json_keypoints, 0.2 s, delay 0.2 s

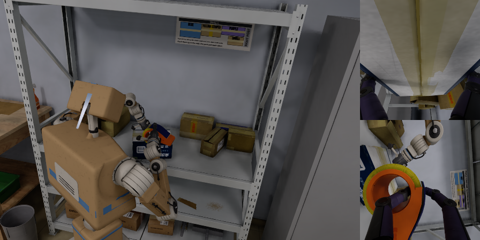R 422 53 297, 70 71 4, 9 -14 99, 20, tips 0 -23 145, 0 14 146. L 564 214 110, 36 -30 -88, 64 77 1, 126, tips 0 95 132, 0 -94 134. Base. Camera -479 -881 976, 69 58 -43, 66 -74 7
{"right": {"points": [337.3, -31.8, 292.4, 419.9, 56.3, 277.3, 423.4, 50.7, 316.4], "thumb": [0.0, -22.7, 145.5], "index": [0.0, 13.5, 146.1]}, "left": {"points": [520.6, 249.8, 216.4, 611.1, 270.1, 110.9, 517.3, 158.1, 110.0], "thumb": [0.0, 94.6, 131.6], "index": [0.0, -93.6, 134.0]}, "base": [0.0, 0.0, 0.000]}

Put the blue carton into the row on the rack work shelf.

{"right": {"points": [337.7, -31.7, 292.7, 421.0, 55.2, 285.0, 423.2, 51.7, 309.5], "thumb": [0.0, 7.1, 131.1], "index": [0.0, -22.4, 125.1]}, "left": {"points": [456.7, 339.2, 215.1, 546.8, 360.4, 109.4, 454.2, 247.5, 108.7], "thumb": [0.0, 77.0, 141.4], "index": [0.0, -63.0, 147.6]}}
